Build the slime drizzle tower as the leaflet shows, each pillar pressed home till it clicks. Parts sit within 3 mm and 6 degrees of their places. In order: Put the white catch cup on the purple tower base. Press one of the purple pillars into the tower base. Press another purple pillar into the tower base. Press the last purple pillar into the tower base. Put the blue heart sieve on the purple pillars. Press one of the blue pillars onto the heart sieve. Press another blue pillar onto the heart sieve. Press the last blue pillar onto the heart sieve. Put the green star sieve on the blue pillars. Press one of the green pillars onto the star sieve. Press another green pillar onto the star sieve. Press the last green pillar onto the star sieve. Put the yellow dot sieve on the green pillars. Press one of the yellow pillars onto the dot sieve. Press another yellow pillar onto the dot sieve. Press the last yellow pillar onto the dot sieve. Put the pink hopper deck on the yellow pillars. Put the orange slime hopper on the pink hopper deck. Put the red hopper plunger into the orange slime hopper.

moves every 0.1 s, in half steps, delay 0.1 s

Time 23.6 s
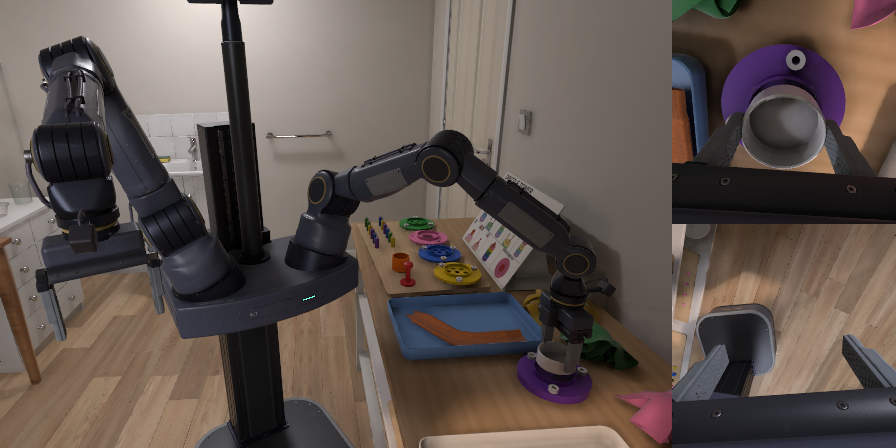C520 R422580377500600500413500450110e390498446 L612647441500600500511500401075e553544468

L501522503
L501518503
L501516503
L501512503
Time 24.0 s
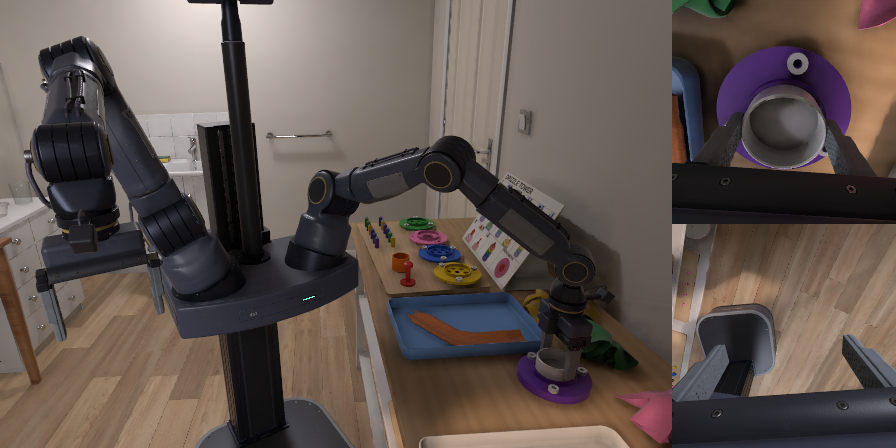C520 R422580377500600500413500450110e390498446 L613653442500600500511500401075e555548467

L499508502
hold
hold
L499500502500500500514
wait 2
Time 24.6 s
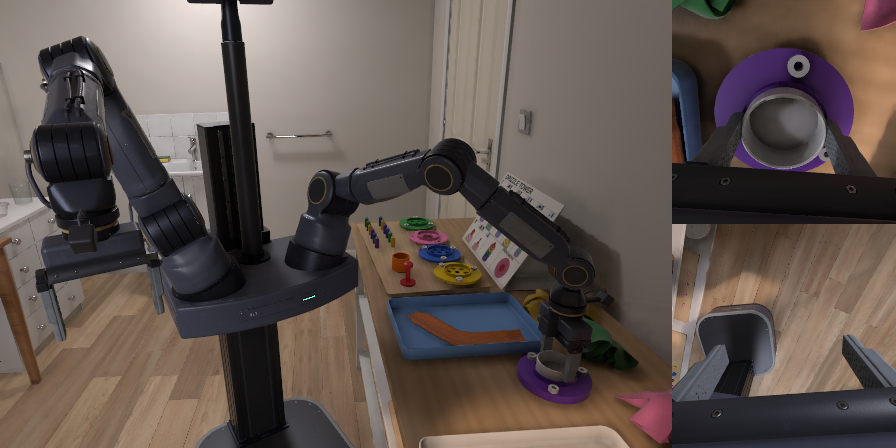C520 R422580377500600500413500450110e390498446 L613653442500600500511500401075e555549467

hold
hold
hold
L496482503
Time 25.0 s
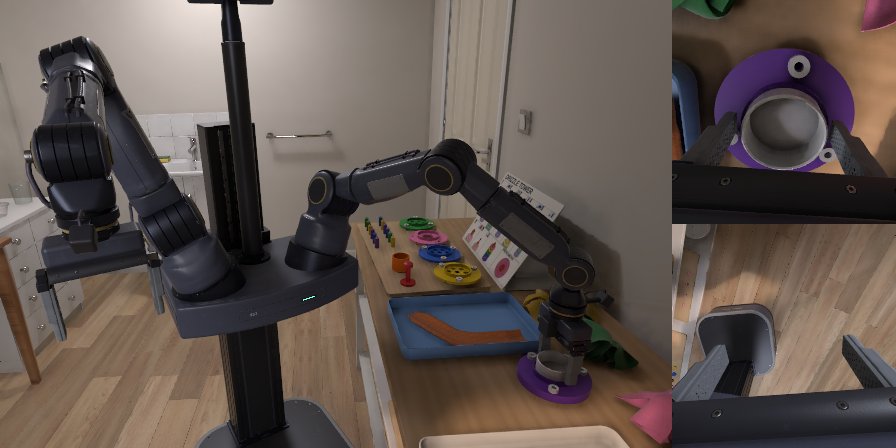C520 R422580377500600500413500450110e390498446 L613654442500600500511500401089e555549467

L497452505
L489432526500500500496
L474436561500496500500
L460454590500492500493
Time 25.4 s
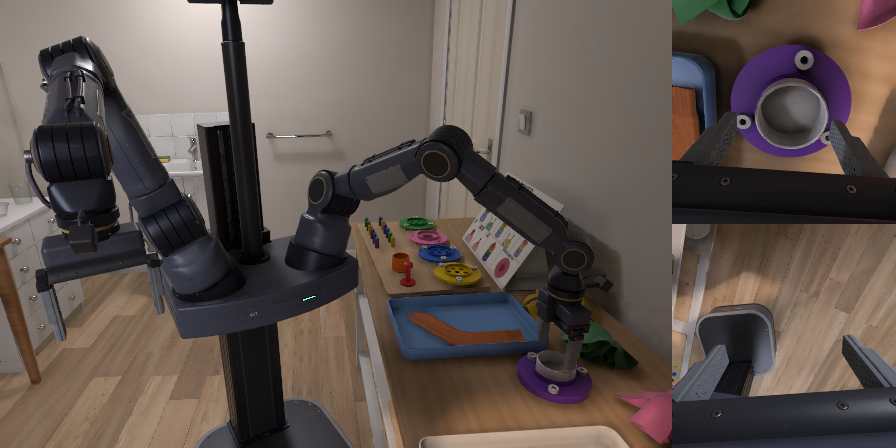C520 R422580377500600500413500450110e390498446 L610643447500600500512500401089e552537471

L455474605500490500500
L454486607502488501497
L452492610502488501500
L451492608502490501496
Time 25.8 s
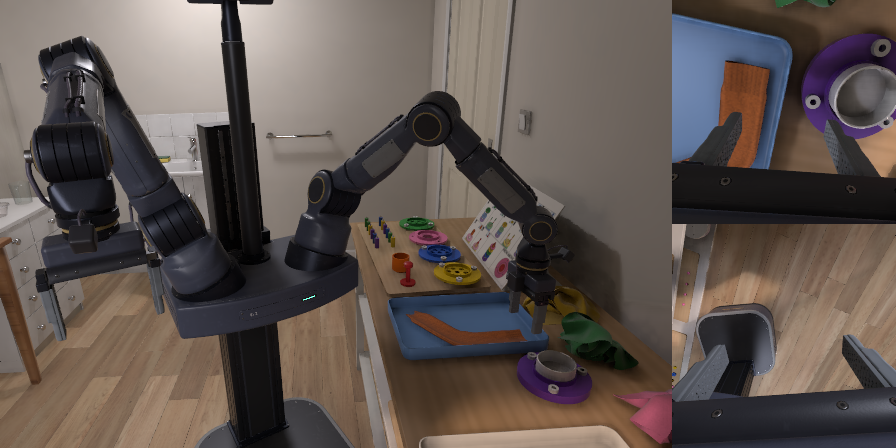C520 R422580377500600500413500450110e390498445 L601639469500600500520500402079e548523481

L451492608500490500500
L453490604500488500497e487462549
L452490601502488501500
L451490603502490501497
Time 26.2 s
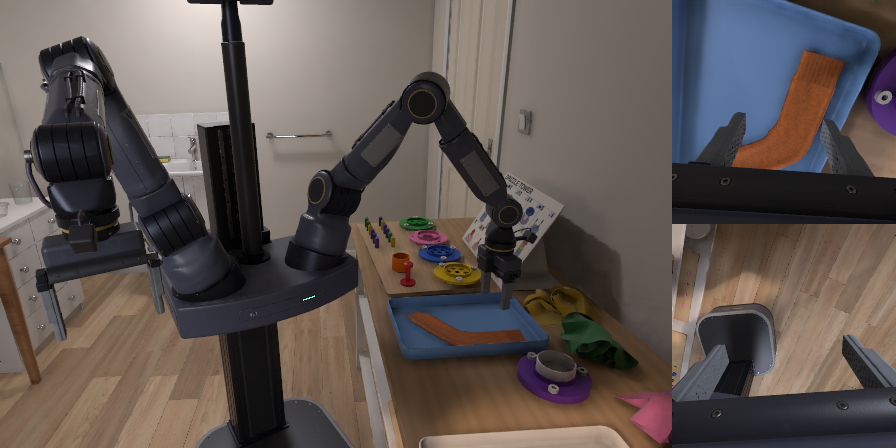C520 R422580377500600500413500450110e390499445 L593638489500600500527500404072e547516490

L450490609500490500500
L451490612500488500496
L452492610502488501500
L452490610502490501497
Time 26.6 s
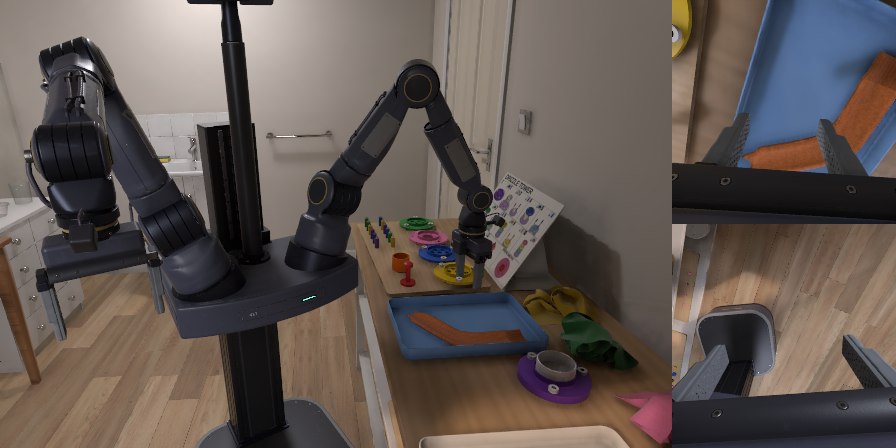C520 R422580377500600500413500450110e390499445 L581636514500600500535500406065e544508507

L452488606500490500500
L452488606500490500496
L452488610500488500500
L453490608502488501497
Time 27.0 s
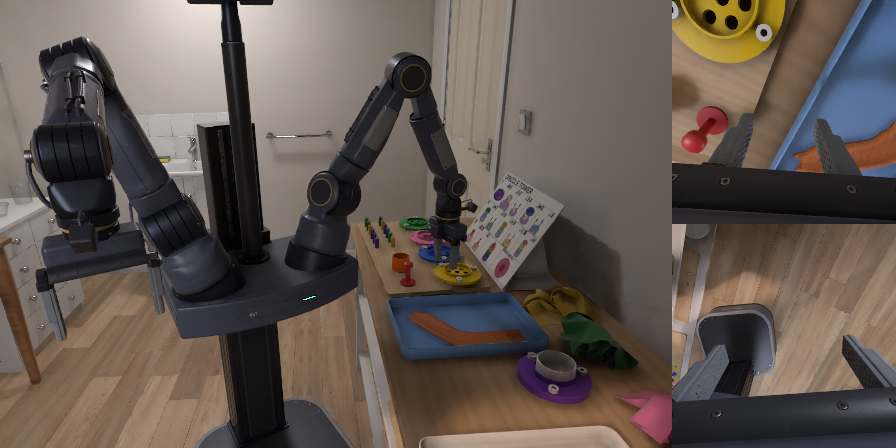C520 R422580377500600500413500450110e390499445 L571633537500600500542499409058e540505521

L450494609502490501500
L449498607502490501497
L449500607500490500500
L452502606500490500497
